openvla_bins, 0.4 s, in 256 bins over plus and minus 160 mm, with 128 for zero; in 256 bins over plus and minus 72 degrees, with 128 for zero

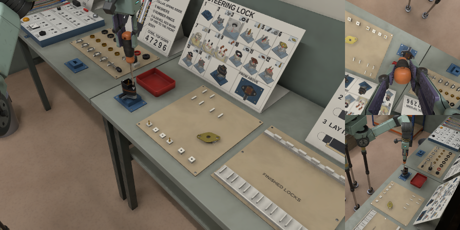R -135 -226 877, 0 73 68, -92 -26 28, 31. Base. Camera 682, 0 -73 -68

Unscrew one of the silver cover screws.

128 128 128 129 64 69 47 128 128 128
